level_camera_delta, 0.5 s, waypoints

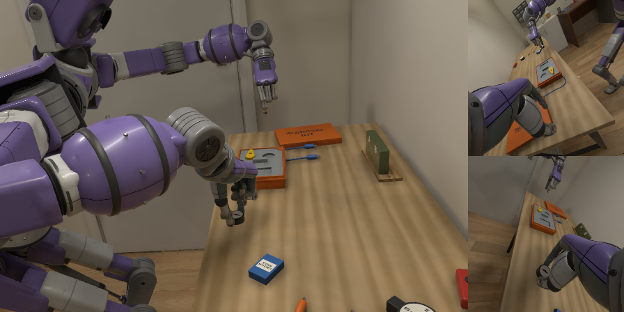R -41 391 616, 0 100 0, 49 0 87, 13, tips 15 27 124, 15 67 125, 7 44 63, -10 42 56. L 51 359 1141, 0 100 0, -5 0 100, 22, tips 16 -21 125, 15 -72 126, 7 -43 74, -10 -40 66. Base. Camera 451, -5 41 91, 99 11 0

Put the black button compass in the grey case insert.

R520480580500512500487t501511497i502488497m500501499r500501499 L501499501500500500501t500500500i500502500m500500500r500500499
